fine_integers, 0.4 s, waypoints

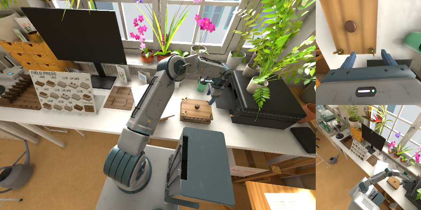R -321 -523 130, 0 0 -100, 8 -100 0, 77. Base. Head -80 53. Camera -65 76 773, 10 -60 -80, -99 -17 0
-32138,-52338,13022,-31379,-1326,-29,7735,0,0,0,-14001,9191

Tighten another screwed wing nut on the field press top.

-26559,-46828,19848,-30696,-6701,23,7960,4,0,5,-13998,9191
